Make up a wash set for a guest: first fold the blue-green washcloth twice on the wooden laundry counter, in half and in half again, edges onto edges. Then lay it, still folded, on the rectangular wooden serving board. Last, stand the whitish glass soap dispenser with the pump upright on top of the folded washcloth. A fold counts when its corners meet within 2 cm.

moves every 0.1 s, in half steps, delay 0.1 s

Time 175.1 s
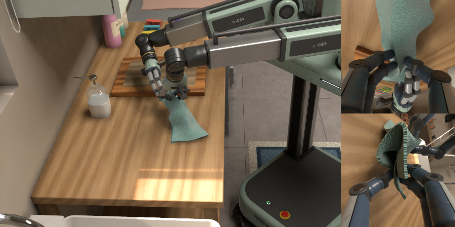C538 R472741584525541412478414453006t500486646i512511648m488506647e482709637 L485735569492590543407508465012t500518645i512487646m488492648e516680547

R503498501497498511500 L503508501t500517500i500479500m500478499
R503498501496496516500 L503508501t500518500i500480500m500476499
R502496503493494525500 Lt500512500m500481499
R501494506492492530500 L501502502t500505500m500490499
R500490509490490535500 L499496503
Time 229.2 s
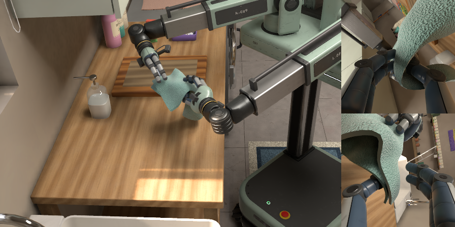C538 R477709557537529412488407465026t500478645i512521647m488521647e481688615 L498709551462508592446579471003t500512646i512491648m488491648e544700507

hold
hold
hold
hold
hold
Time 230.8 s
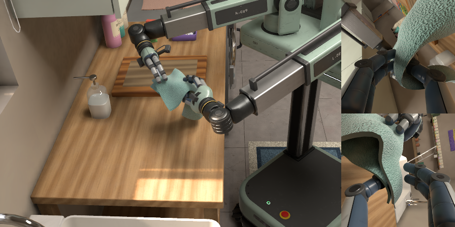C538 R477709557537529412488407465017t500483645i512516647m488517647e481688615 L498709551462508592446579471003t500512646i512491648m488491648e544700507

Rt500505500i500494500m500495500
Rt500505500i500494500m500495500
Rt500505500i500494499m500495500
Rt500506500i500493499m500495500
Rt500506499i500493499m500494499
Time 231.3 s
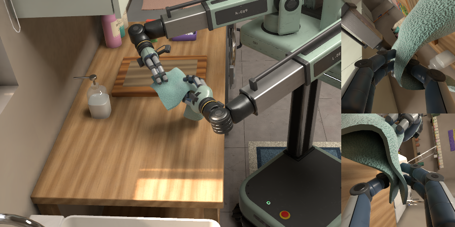C538 R477709557537529412488407465006t500488647i512510648m488512648e481688615 L498709551462508592446579471003t500512646i512491648m488491648e544700507

Rt500502499i500492499m500493499
Ri500496499m500492499
Ri500497498
Rm500492499
Rt500505498i500494498m500496498
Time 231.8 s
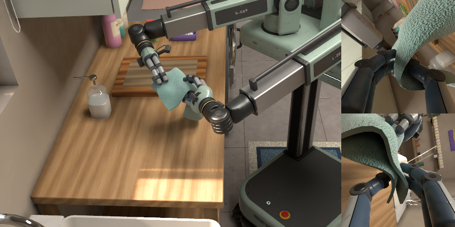C538 R477709557537529412488407465006t500485647i512509648m488507648e481688615 L498709551462508592446579471003t500512646i512491648m488491648e544700507

Rt500508497i500492497m500494497
Rt500512495i500489496m500492496
R503502501t500513495m500490496
R504504502i500489496
R504506502
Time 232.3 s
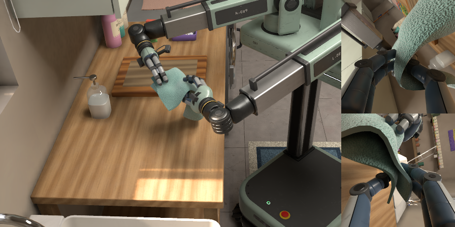C538 R477709557537529412488407465004t500486647i512508648m488507648e481688615 L498709551462508592446579471003t500512646i512491648m488491648e544700507

R504508502
R505508501
R504508502
R504508502
R504506502
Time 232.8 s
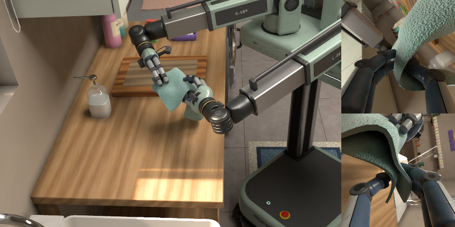C538 R477711558537529412488407465004t500486647i512507648m488507648e481690616 L498709551462508592446579471003t500512646i512491648m488491648e544700507

hold
hold
R503502501
hold
hold
hold
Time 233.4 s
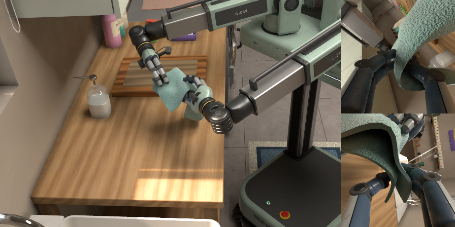C538 R477711558537529412488407465004t500486647i512507648m488507648e481690616 L498709551462508592446579471003t500512646i512491648m488491648e544700507

hold
R504492500495496512500 L504502500495500507500
R503484501488494523500 L503502498491500512500
R503476501484490532500 L503500498488500516500
R503474501481490536500 L503498498488502516500
R503472501482488538500 L502498499488502516500
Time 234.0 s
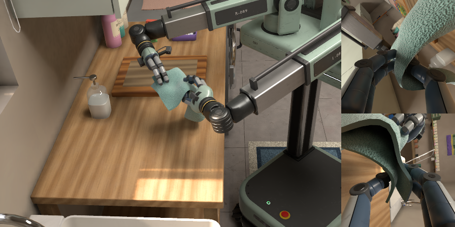C538 R477708558536527411504404472004t500486647i512508648m488507648e481688616 L498709551462510592441573467004t500512646i512491648m488491648e544699507

R503472501482488538500 L503498501488502516500
R503472501482488538500 L503498501488502516500
R503472501483488539500 L504498500488502516500
R505472501483488539500 L503498498489502513500
R507472501483488542500 L503498498489502513500
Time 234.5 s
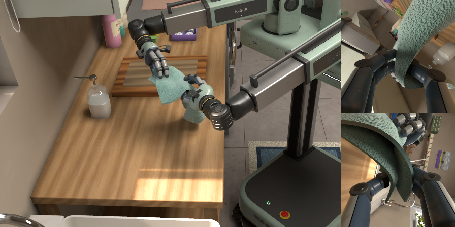C538 R477702558537527411532407485004t500486647i512507648m488507648e481683617 L498709551462514592433564463004t500512646i512491648m488491648e544696508

R513472502483488542500 L502498499491502512500
R515470503483488542500 L503498501492502514500
R519470505483488542500 L503498501491502512500
R522470506483486542500 L504498500491502512500
R523472508483486542500 L504500500491504512500
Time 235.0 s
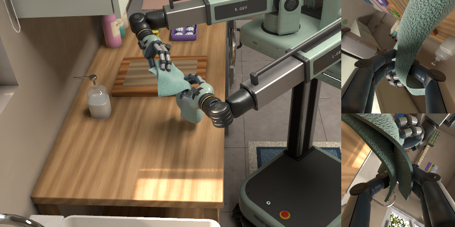C538 R480696559536527411560420501004t500486647i512507648m488507648e484678617 L498709551462517591427555459004t500512646i512491648m488491648e544695508

R523474508483486542500 L504500500491504512500
R523478508483488542500 L503498498493502511500
R523480508483488542500 L502498499493502511500
R523482508484488541500 L502498499493502511500
R523482508487488542500 L503498501493502511500
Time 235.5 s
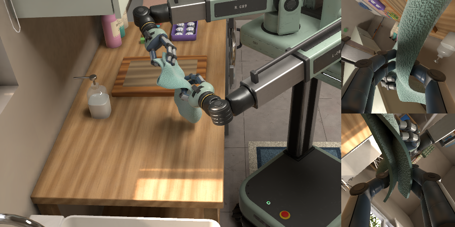C538 R483692561537527411579440514004t500486647i512507648m488507648e488675619 L498708551462518591422547458003t500512646i512491648m488492648e544693508

R523484508487486542500 L504498500494502510500
R523486508488488539500 L504498500494502510500
R517492506491490528500m500491496
hold
hold
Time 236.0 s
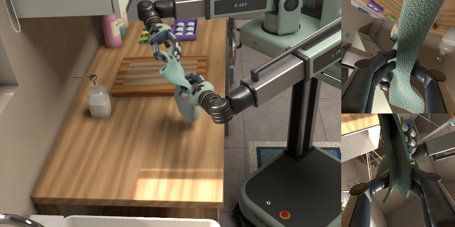C538 R487689562536529412590464525004t500486647i512507648m488507648e492672620 L498708551462520591419540458004t500512646i512491648m488492648e544692508

hold
hold
hold
hold
hold
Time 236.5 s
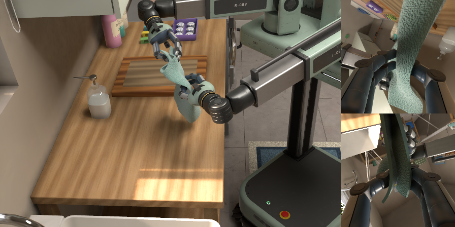C538 R487689562537529412590465526004t500486647i512507648m488507648e492672620 L498708551462520591419540457004t500512646i512491648m488492648e544692508

hold
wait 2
R501502502494502497500
R499504505489502493500 L503502498499502503500
R497506506481502488500
R498508508480500486500 L502500499498502504500
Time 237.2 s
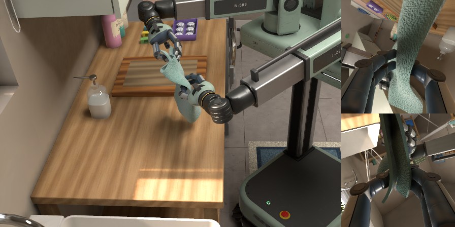C538 R487689563537525410589464527004t500486647i512507648m488507648e491675621 L498708551463520591418539458004t500512646i512491648m488492648e544693508

R499508507478500485500
R499508507479500487500 L503500501498500504500
R499508507479502487500 L504502500499500505500
R499508505478500485500
R499508505478500485500 L503500498499502505500
